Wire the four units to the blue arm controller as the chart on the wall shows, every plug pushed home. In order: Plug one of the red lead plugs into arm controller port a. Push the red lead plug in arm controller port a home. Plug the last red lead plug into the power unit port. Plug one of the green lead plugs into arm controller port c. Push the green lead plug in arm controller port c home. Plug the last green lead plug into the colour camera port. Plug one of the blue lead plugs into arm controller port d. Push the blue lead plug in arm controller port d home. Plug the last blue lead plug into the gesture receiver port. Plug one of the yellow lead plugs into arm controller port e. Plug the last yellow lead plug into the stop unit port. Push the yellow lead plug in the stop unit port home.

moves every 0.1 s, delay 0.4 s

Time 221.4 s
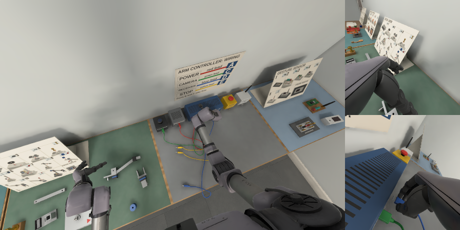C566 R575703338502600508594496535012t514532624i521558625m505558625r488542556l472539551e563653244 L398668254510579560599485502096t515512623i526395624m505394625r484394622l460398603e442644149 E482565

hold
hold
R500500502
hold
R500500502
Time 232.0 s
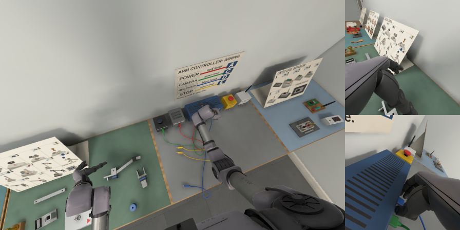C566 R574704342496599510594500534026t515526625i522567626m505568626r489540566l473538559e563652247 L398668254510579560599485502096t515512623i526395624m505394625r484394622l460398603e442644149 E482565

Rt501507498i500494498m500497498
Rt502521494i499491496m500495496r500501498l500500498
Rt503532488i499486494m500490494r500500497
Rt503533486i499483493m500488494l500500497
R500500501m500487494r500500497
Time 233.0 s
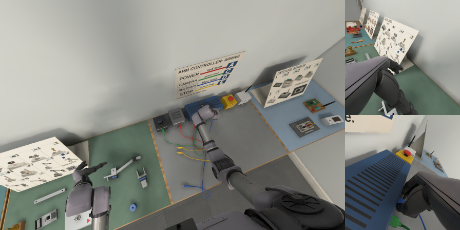C566 R574704342496599510594500534011t514533624i521558626m505559625r489540562l473538556e563652247 L398668254510579560599485502096t515512623i526395624m505394625r484394622l460398603e442644149 E482565

R497498505
R496497506
Rt507530487r500501499l500501498
hold
hold
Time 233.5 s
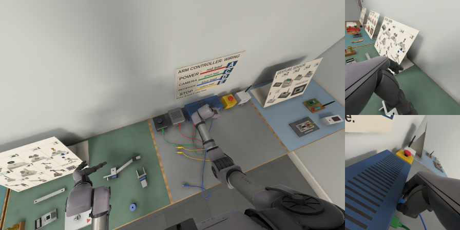C566 R574704343497600509594500534011t513533624i521558626m505559625r489540558l473538554e562651249 L398668254510579560599485502096t515512623i526395624m505394625r484394622l460398603e442644149 E482565

R496498506r500501499l500501499
R496498507
R496497508
hold
R496497508
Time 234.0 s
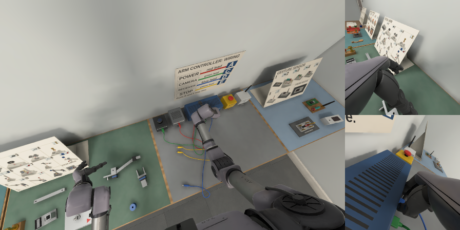C566 R573704343497600509594500533011t514533624i521559626m505559625r488542556l472540551e562651249 L398668254510579560599485502096t515512623i526395624m505394625r484394622l460398603e442644149 E482565

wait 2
R497499505500500501500t504516495i499490497m500493497
R499500502500500500500t501500500i500499500m500499500
R499500501t500499500i500501500m500501500
R499500501
R499495500t500500499i500501500m500501500
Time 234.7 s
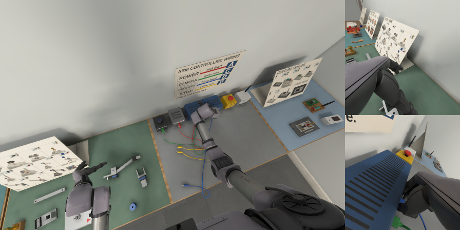C566 R573704343497600508594500533011t513533624i521559626m505559625r488543556l472540551e561651250 L398668253510579560599485502096t515512623i526395624m505394625r484394622l460398603e442644149 E482565

R500490498501500501500m500501500
R504486490507500503500t500496499i500505499m500505499r500500501
R508484481514500505500t501493501i501509499m500508500r500498505l500499504
R512487473519500507500t501495501i501508499m500506500r500499505
R512491472522499508500i500504500r500499505l500499504
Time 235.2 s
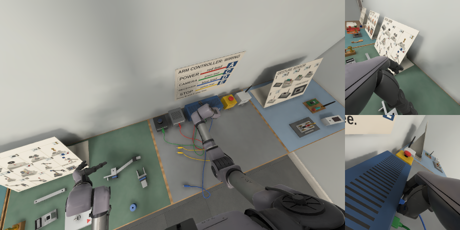C566 R573702343497600509594500533016t513531624i522561626m505561625r488543556l472540551e562651249 L398668254510579560599485502096t515512623i526395624m505394625r484394622l460398603e442644149 E482565

R509495478518499506500t501500500r500499506l500499504
R505497486512500504500l500499504
R502498495507500503500l500499504
Rl500499502
Rr500500501l500499501
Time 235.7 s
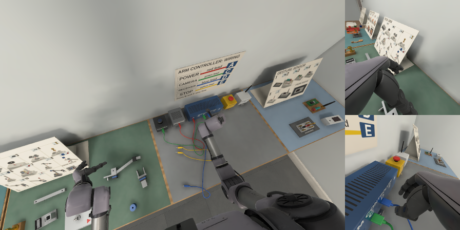C566 R578696333487592536594500534028t514525624i522569625m505568625r488541561l472539555e572655228 L398668254510579560599485502096t515512623i526395624m505394625r484394622l460398603e442644149 E482565

R500500500
hold
Lr500502500
Lr502520501l502508504
Lr504552487l508536505
Lr505563457l512560485
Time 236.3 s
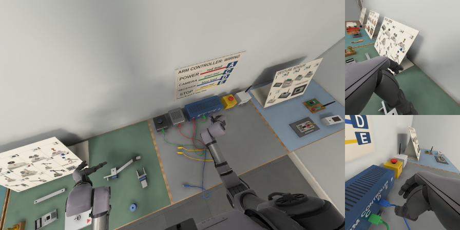C566 R579695331484588544594500534028t515526624i522569625m505568625r489540566l473538559e576655220 L398668254510579560599485502096t515512623i526395624m505394625r484394622l460398603e442644149 E482565

Lr503544447l511555458
Lr501516458l505529454
Ll501506472
Ll500499490
R500499499 Lr500500498l500499496
R500495496500499501500 Ll500499497
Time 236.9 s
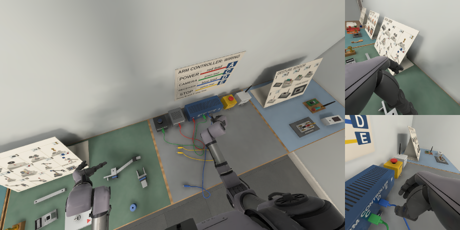C566 R579695331484588544594500534028t515526624i522569625m505568625r489540566l473538559e576655220 L398668254510579560599485502096t515512623i526395624m505394625r489459585l472457591e442645149 E482565

R499489492501497502500
R498479484502494504500
R497469477503492506500
R497462472503490508500
R497459470503489508500
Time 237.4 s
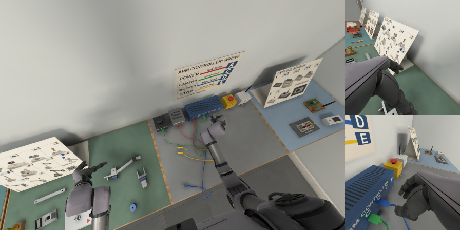C566 R578694330483588544594501535028t515526624i522569625m505568625r489540566l473538559e577655220 L398668254510579560599485502096t515512623i526395624m505394625r489460566l473462560e442645149 E482565

R496459471504489508500
R496464474503490508500
R497474481502492506500
R498483488501495504500
R499492495
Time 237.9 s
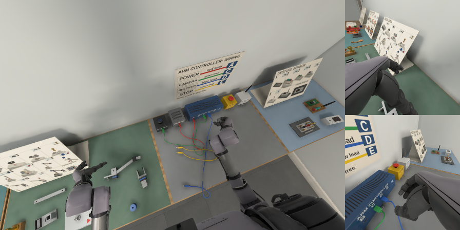C566 R576677318467583545587508548028t515526624i522569625m505568625r489540566l473538559e589650206 L398668254510579560599485502096t515512623i526395624m505394625r489460566l473462560e442644149 E482565

R499498499
hold
hold
B500499500
B500497500
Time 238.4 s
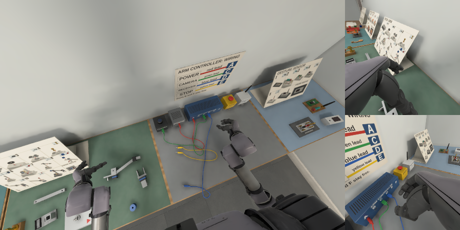C566 R575665309455578543580514558028t515526624i522569625m505568625r489540566l473538559e606641199 L398668254510579560599485502096t515512623i526395624m505394625r489460566l473462560e442644149 E482565

B501492500
B501485500
B502478500
B502472500
B503467500
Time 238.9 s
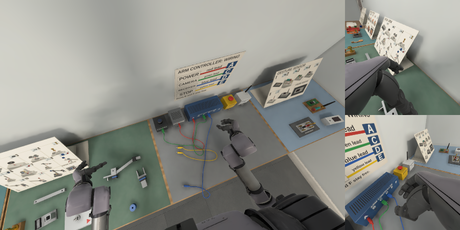C566 R574665309455578543580514558028t515526624i522569625m505568625r489540566l473538559e606641199 L398668254510579560599485502096t515512623i526395624m505394625r489460566l473462560e442644149 E482565

B503461500
B504456500
B504451499
B504447499
B504443500
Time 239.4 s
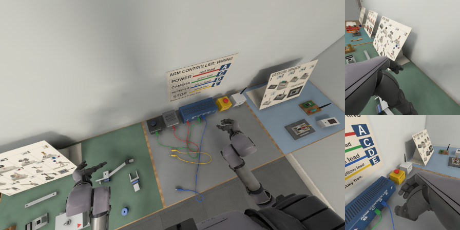C566 R575665309455578543580514558028t515526624i522569625m505568625r489540566l473538559e604641198 L398668254510579560599485502096t515512623i526395624m505394625r489460566l473462560e440644148 E482565

B505438500
B505436500
B506432499
B506430500
B506428500
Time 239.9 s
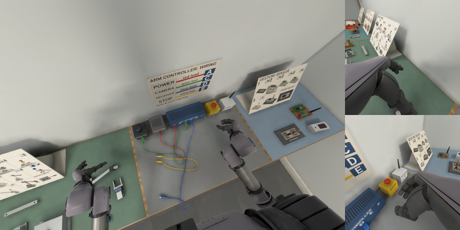C566 R575665309455578543580514558028t515526624i522569625m505568625r489540566l473538559e603641198 L398668254510579560599485502096t515512623i526395624m505394625r489460566l473462560e439644147 E482565

B506426500
B506424499
B506423499
B506424500
B506425500
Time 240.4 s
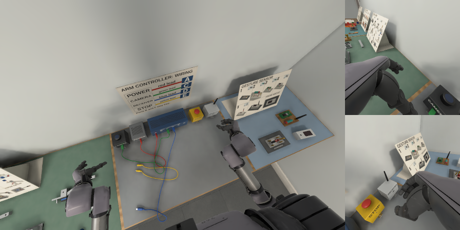C566 R574665309455578543580514558028t515526624i522569625m505568625r489540566l473538559e602641198 L398668254510579560599485502096t515512623i526395624m505394625r489460566l473462560e438644147 E482565

B506425500
B505427499
B505430499
R499500499 B505432500
B506435500
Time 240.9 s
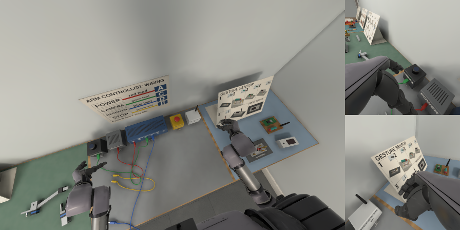C566 R575665309455578543580514558028t515526624i522569625m505568625r489540566l473538559e606641199 L398668254510579560599485502096t515512623i526395624m505394625r489460566l473462560e442644149 E482565

B505438500
B505442499
B504447500
B504452500
B503457500
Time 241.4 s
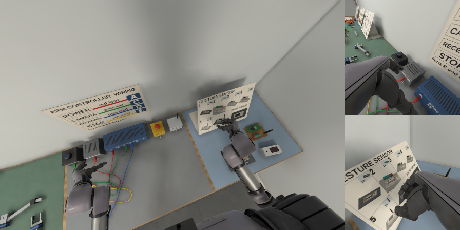C566 R575665309455578543580514558028t515526624i522569625m505568625r489540566l473538559e603641198 L398668254510579560599485502096t515512623i526395624m505394625r489460566l473462560e439644147 E482565

B503462499
B503468500
B502473500
B502479500
B501485500
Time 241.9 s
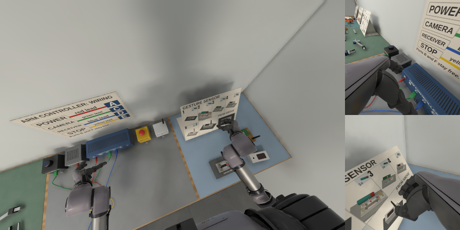C566 R575665309455578543580514558028t515526624i522569625m505568625r489540566l473538559e606641199 L398668254510579560599485502096t515512623i526395624m505394625r489460566l473462560e442645149 E482565

B501491500
hold
hold
hold
hold
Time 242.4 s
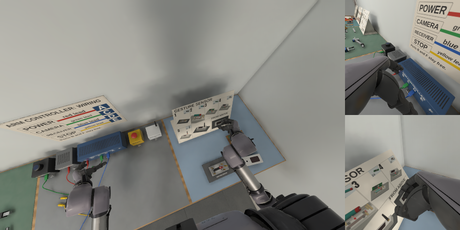C566 R575665309455578543580514558028t515526624i522569625m505568625r489540566l473538559e606641199 L398668254510579560599485502096t515512623i526395624m505394625r489460566l473462560e441645148 E482565

hold
L498502493498498502500t500497501i500502501m500503500
L495505484496495505500t500494501i499506501m500506500
L491509471494491508500t500491501i499509501m500509500
L488513460491487511500t500490501i499510500m500511500
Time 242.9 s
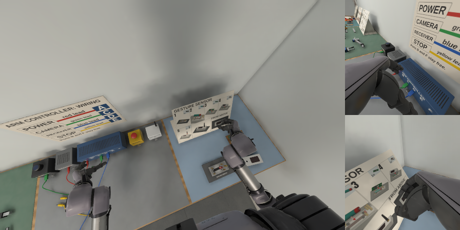C566 R575665309455578543580514558028t515526624i522569625m505568625r489540566l473538559e606641199 L398668254510579560599485502096t515512623i526395624m505394625r489460566l473462560e442645149 E482565

L485516451489485514500t500490500i499510500m500511500
L484517448488484516500t500489500i499510500m500511500
L483517447487483516500t500489500i499511500m500511500
L482518446487483515500t500489500i499511500m500511500
L482519446489484514500t500489500i499511500m500511500
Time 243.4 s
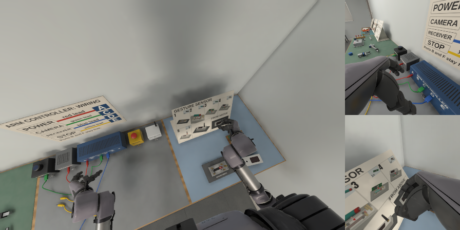C566 R575665309455578543580514558028t515526624i522569625m505568625r489540566l473538559e606641199 L393672239491586551598500518082t515502625i525406626m505405625r489460566l473462560e446642143 E482565

L481518447490485512500t500490500i499511500m500511500
L481519446490486511500t500490500i499511500m500512500
L480519446490486509500t500491500i499511500m500512500
L480518447492487507500t500490500i499506500m500505500
L480518447493488505500t500497500i500504500m500504500
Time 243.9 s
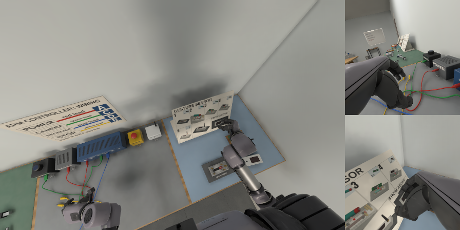C566 R575665309455578543580514558028t515526624i522569625m505568625r489540566l473538559e606641199 L383681210457587525586531542049t515486625i523422626m505422625r489460566l473462560e449636133 E482565

L480518446494489504500t500496500m500502500
L480518445494490502500t500497499i500504499m500503499
L480517445495490501500t501487497i499507498m500507498r500499498l500500498
L479517445496490501500t500499500i500501500m500501500r500499500l500500499
L481517449496491501500t500501501i500498501m500499501r500500501
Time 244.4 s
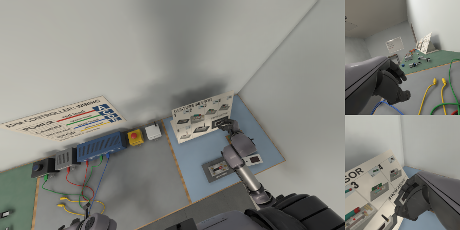C566 R575665309455578543580514558028t515526624i522569625m505568625r489540566l473538559e606641199 L372691181442582500569549553025t515474625i522434626m505434625r489460566l473462560e442629127 E482565

L483515454496492500500r500501501l500500501
L488511467497494500500i500498500
L492507479498496500500
L496504490
hold
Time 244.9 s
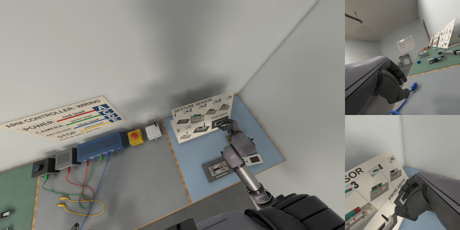C566 R575665309455578543580514558028t515526624i522569625m505568625r489540566l473538559e606641199 L361700152441580484558555560019t515470624i522436626m505436625r489460566l473462559e434622124 E482565

hold
hold
L497500502501495498500
L493500503502488496500
L488500506504481493500
L486501507504475490500
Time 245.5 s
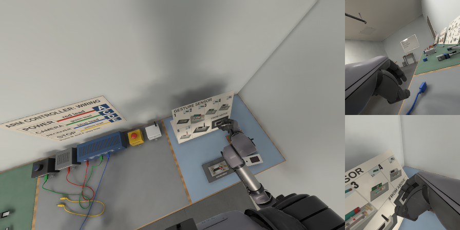C566 R575665309455578543580514558028t515526624i522569625m505568625r489540566l473538559e606641199 L358703144442579480555556562021t515471625i522435625m505436625r489460566l473462559e432621124 E482565

L484501508504472489500
L484501508504472489500
L484501506505472489500
L483502505505472488500
L485507505504476490500
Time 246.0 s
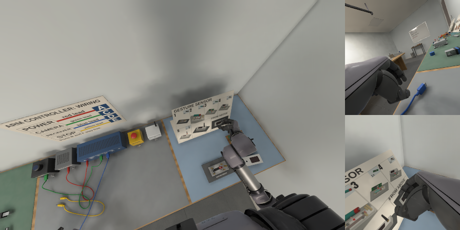C566 R575665309455578543580514558028t515526624i522569625m505568625r489540566l473538559e606641199 L354703145459586470540547579021t515471625i522435625m505436625r489460566l473462559e419622132 E482565

L489513504503481493500
L497516502501490496500
L500514501500497498500
L501509500
hold
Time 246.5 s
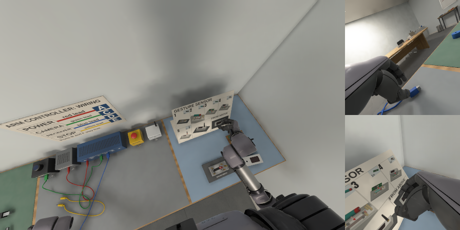C566 R574665309455578543580514558028t515526624i522569625m505568625r489540566l473538559e606641199 L347705148489593465509536593021t515471625i522435625m505436625r489460566l473462559e407623145 E482565

hold
Lt500503500
Lt500499500i500501500m500502500
Lt500496500i500505500m500505500
Lt500497501m500505500
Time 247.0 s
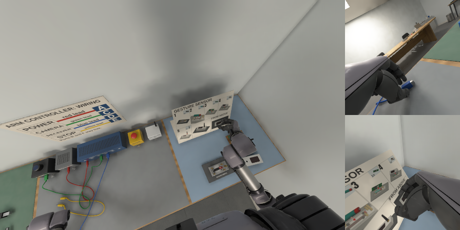C566 R575665309455578543580514558028t515526624i522569625m505568625r489540566l473538559e606641199 L346710149496594466502534594018t515469624i522435625m505436625r489460566l473462559e407629153 E482565

Lt500497501i500505500m500506500
Lt500497501i500505500m500506500
Lt500498500i500505500m500506500
Lt500501500m500500499
Lt501490497i500504498m500505497r500500499l500500499
Lt502481493i499507497m500508495r500500497l500500497
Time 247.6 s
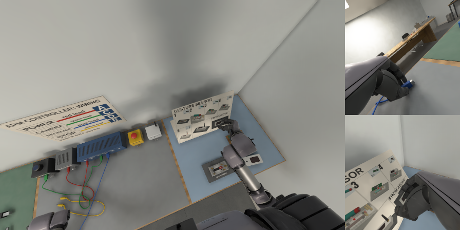C566 R575665309455578543580514558028t515526624i522569625m505568625r489540566l473538559e606641199 L346711149496594466502534594009t515465625i522440625m505441626r489460566l473462559e407629153 E482565

Lt503475490i499509496m500512495
Li499510496m500511495r500500497
L500497500i499511496r500500497l500500498
L500493501l500500498
L499485501r500500497l500500498
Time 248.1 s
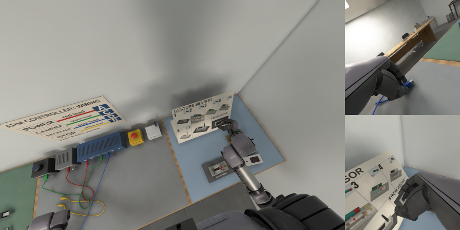C566 R575665309455578543580514558028t515526624i522569625m505568625r489540566l473538559e606641199 L347711149496594466502534594005t515463624i521442625m505443625r489460564l473462557e407630153 E482565

L499480501t502478491r500499497l500500498
L499481500
L500487500r500499498l500499498
hold
L500498500r500499498l500499498
